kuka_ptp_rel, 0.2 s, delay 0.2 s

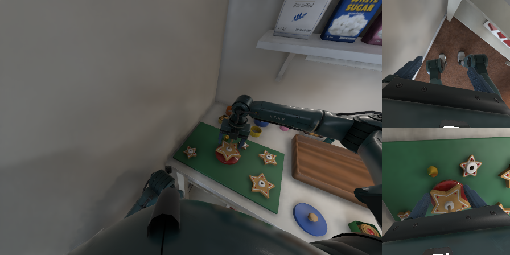R joints 70 50 -84 98 -104 82 -104, 464 -242 833, 1 0 -100, -46 -89 -1, 81. L joints 2 7 -43 111 8 -108 26, 284 48 714, 0 -1 -100, -34 -94 1, 110. Torso joints 382. Base. Camera 110 -12 1313, 71 -10 -70, -14 -99 0

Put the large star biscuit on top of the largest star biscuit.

R: PTP_REL {A1 3.66, A2 1.21, A3 2.37, A4 2.22, A5 3.80, A6 4.95, A7 0.57}
R: GRIP(77.8)
